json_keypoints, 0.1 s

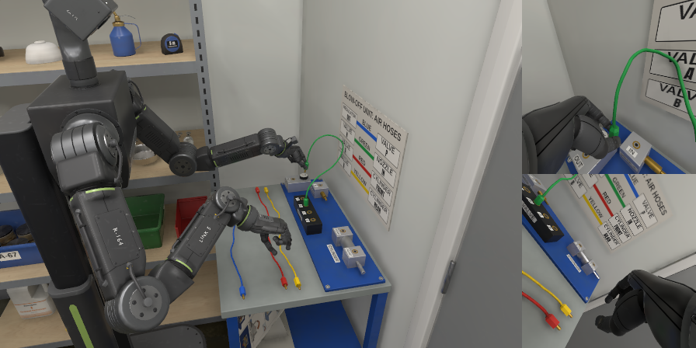R 465 -223 142, 24 -25 -94, 97 0 24, 13, tips 12 21 105, 13 57 105, 5 37 62, -8 34 55, -18 33 50. L 678 197 134, 53 -28 -80, -47 -88 -1, 3, tips 14 -28 104, 13 -49 105, 5 -38 52, -8 -36 47, -18 -35 43. Base. Camera 276 -891 767, 18 85 -50, 97 -22 -3
{"right": {"points": [436.8, -193.0, 254.6, 449.2, -222.8, 137.8, 481.2, -222.8, 145.9], "thumb": [12.4, 21.3, 104.6], "index": [12.7, 57.1, 105.4], "middle": [5.1, 36.5, 62.2], "ring": [-8.1, 33.6, 55.3], "little": [-18.0, 32.8, 49.8]}, "left": {"points": [613.8, 230.4, 229.7, 672.5, 187.1, 133.7, 683.2, 207.1, 134.0], "thumb": [14.0, -28.5, 103.6], "index": [13.2, -49.4, 105.3], "middle": [5.2, -38.2, 52.2], "ring": [-8.4, -35.9, 47.0], "little": [-18.2, -35.0, 42.6]}, "base": [0.0, 0.0, 0.000]}

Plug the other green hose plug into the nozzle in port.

{"right": {"points": [436.8, -192.9, 254.4, 449.4, -222.6, 137.7, 481.0, -222.6, 145.6], "thumb": [12.2, 21.1, 104.6], "index": [12.6, 57.3, 105.4], "middle": [5.0, 36.5, 62.2], "little": [-17.8, 32.7, 49.8]}, "left": {"points": [646.0, 214.4, 198.9, 718.6, 171.4, 113.0, 726.8, 189.7, 113.1], "thumb": [16.5, -47.2, 95.8], "index": [17.0, -28.6, 96.3], "middle": [5.2, -38.3, 52.2], "ring": [-8.6, -35.8, 47.2], "little": [-17.6, -34.2, 43.2]}, "base": [-0.1, 0.0, 0.000]}
